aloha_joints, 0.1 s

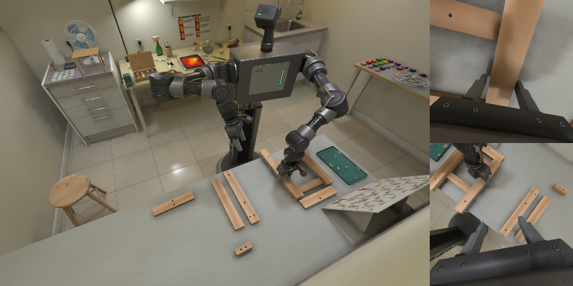R joints 115 56 -104 141 -64 -3 -64, 427 -246 286, 30 30 -91, 85 -52 10, 70. L joints 88 -8 -125 74 -56 7 4, 519 -2 34, 1 0 -100, 17 -99 0, 60. Torso joints 788. Base. Camera 1031 -510 975, -67 15 -73, 23 97 -2
[1.541, -0.138, -2.183, 1.284, -0.979, 0.127, 0.067, 0.54, 2.000, 0.983, -1.815, 2.469, -1.121, -0.044, -1.114, 0.64, 0.788, 0.000, 0.000, 0.000]

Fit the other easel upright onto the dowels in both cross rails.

[1.540, -0.140, -2.183, 1.277, -0.980, 0.136, 0.063, 0.62, 1.999, 0.983, -1.816, 2.468, -1.120, -0.046, -1.115, 0.64, 0.788, 0.000, 0.000, 0.000]
